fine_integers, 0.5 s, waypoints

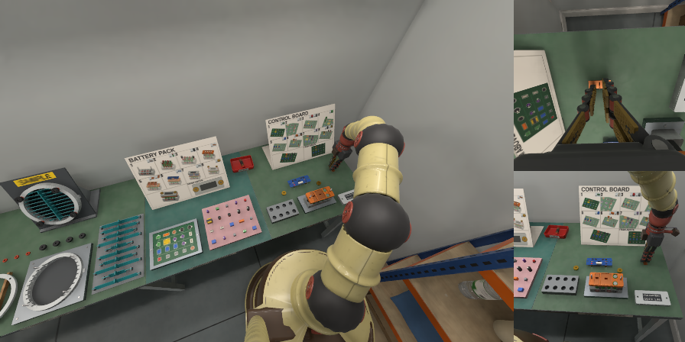R 670 -294 30, 0 0 -100, -96 -28 0, 13. Base. Camera 51 184 938, 55 -3 -83, -5 -100 0
67029,-29428,2951,-25094,18890,-8,1301,0,0,0

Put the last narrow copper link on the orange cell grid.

66965,-29492,2442,-25099,18892,-8,1,15,10,0
